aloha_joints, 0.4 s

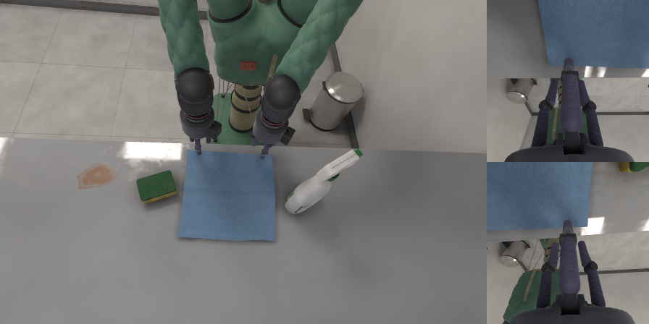R joints 1 29 22 82 -27 49 -11, 575 -209 947, 1 0 -100, 47 -88 0, 41. L joints -21 44 18 73 -24 54 64, 583 -26 947, 1 0 -100, 46 -89 0, 41. Torso joints 243. Camera 947 -163 1626, -42 10 -90, 2 99 11
[-0.362, 0.774, 0.319, 1.269, -0.412, 0.940, 1.115, 0.40, 0.022, 0.503, 0.379, 1.436, -0.468, 0.860, -0.194, 0.40, 0.243]

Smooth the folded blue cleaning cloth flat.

[-0.354, 0.797, 0.330, 1.264, -0.420, 0.916, 1.121, 0.40, 0.034, 0.526, 0.391, 1.428, -0.478, 0.834, -0.190, 0.40, 0.243]
